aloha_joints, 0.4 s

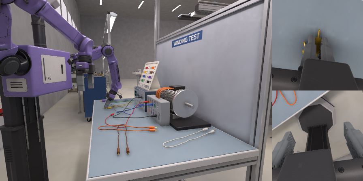R joints 151 25 49 126 -25 -71 88, 350 -78 259, 0 0 -100, 0 -100 0, 94. L joints 119 17 -36 107 39 -54 159, 253 469 20, -43 -21 -88, -45 90 0, 11. Torso joints 769. Base. Camera 708 -796 351, -14 98 -14, 99 14 -1
[2.075, 0.298, -0.630, 1.862, 0.688, -0.943, 2.784, 0.12, 2.641, 0.441, 0.864, 2.204, -0.430, -1.242, 1.528, 1.00, 0.769, 0.000, 0.000, 0.000]

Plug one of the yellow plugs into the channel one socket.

[2.125, 0.231, -0.658, 1.849, 0.641, -1.025, 2.772, 0.00, 2.641, 0.442, 0.863, 2.205, -0.430, -1.242, 1.528, 1.00, 0.769, 0.000, 0.000, 0.000]
